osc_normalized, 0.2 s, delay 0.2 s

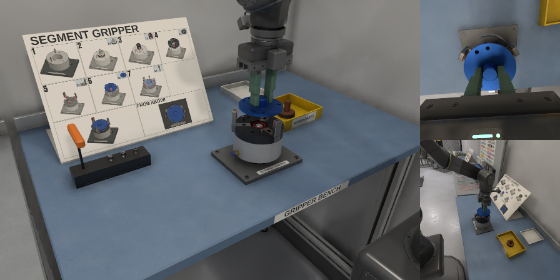R 474 106 159, 0 0 -100, -2 -100 0, 27. Base. Camera -38 579 459, 72 -48 -51, -55 -84 1

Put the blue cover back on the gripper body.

[-0.010, 0.005, -0.031, 0.000, 0.000, 0.000, 1.00, 0.000, 0.000, 0.000]
